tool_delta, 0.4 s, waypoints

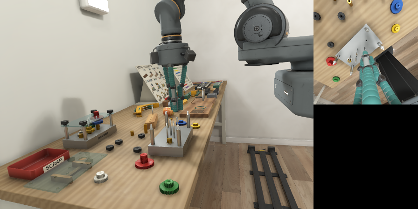R 52 142 668, 0 100 0, 31 0 95, 14. Base. Camera 1062, -2 19 98, 100 8 0

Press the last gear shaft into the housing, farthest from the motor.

R540558476500499500505
